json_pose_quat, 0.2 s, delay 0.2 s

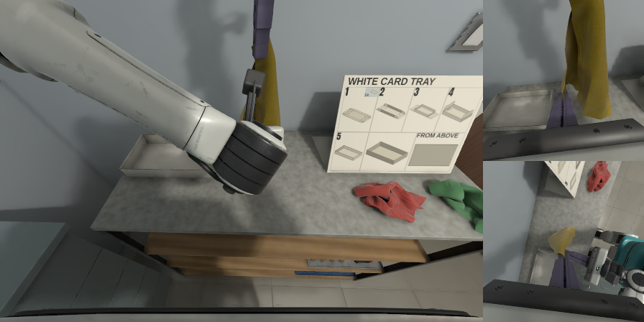R 499 -34 1261, 0 0 -100, -99 -11 0, 2. L 482 4 1084, 84 5 -55, 5 -100 -1, 2. Base. Head 0 49. Camera 148 0 1353, 66 0 -75, 0 -100 0
{"right": {"position": [0.499, -0.034, 1.261], "rotation": [0.000, 0.746, -0.666, 0.000], "gripper": 0.002}, "left": {"position": [0.482, 0.004, 1.084], "rotation": [0.016, -0.879, -0.022, -0.476], "gripper": 0.002}, "base": [0.000, 0.000, 0.000], "head": [0.000, 0.848]}

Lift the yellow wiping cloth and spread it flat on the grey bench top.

{"right": {"position": [0.497, -0.039, 1.260], "rotation": [0.000, 0.838, -0.546, 0.000], "gripper": 0.000}, "left": {"position": [0.482, 0.008, 1.087], "rotation": [-0.026, -0.877, 0.048, -0.477], "gripper": 0.000}, "head": [0.003, 0.847]}
